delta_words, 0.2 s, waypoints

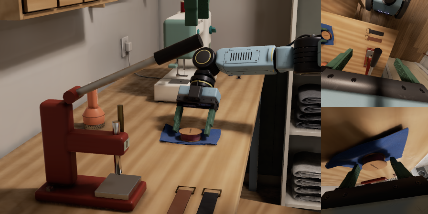R 77 423 1222, -25 77 -58, 91 -1 -41, 80. L 64 79 844, 0 100 0, -25 0 -97, 110. Camera 448, 0 28 96, 100 2 0

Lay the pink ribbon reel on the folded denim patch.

R right 1 up 31 near 3 tipaway 0 L right 0
